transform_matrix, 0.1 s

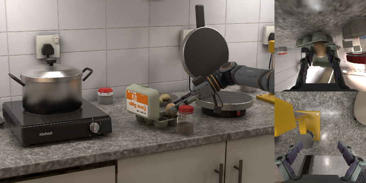R 641 -217 175, 0 0 -100, 0 -100 0, 106. L 550 434 63, 31 80 -52, -91 40 7, 40. Camera -771 1203 467, 88 -42 -22, -43 -90 0
right matrix: 1.000 0.000 -0.002 0.641 0.000 -1.000 0.000 -0.217 -0.002 0.000 -1.000 0.175; gripper: 0.106
left matrix: -0.263 -0.913 0.312 0.550 -0.453 0.402 0.796 0.434 -0.852 0.068 -0.519 0.063; gripper: 0.040

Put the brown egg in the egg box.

right matrix: 1.000 0.000 -0.001 0.641 0.000 -1.000 0.000 -0.217 -0.001 0.000 -1.000 0.175
left matrix: -0.249 -0.914 0.320 0.550 -0.455 0.402 0.794 0.434 -0.855 0.052 -0.516 0.060; gripper: 0.035
